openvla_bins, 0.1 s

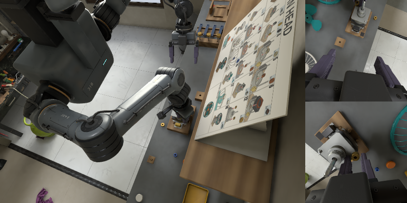R 132 71 867, 20 48 85, 64 59 -49, 25. L 139 -185 881, 8 86 51, -96 -7 27, 94. Base. Camera 907, -20 -48 -85

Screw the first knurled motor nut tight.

129 129 127 119 108 92 67 128 128 128 128 128 128 255 128 128 128
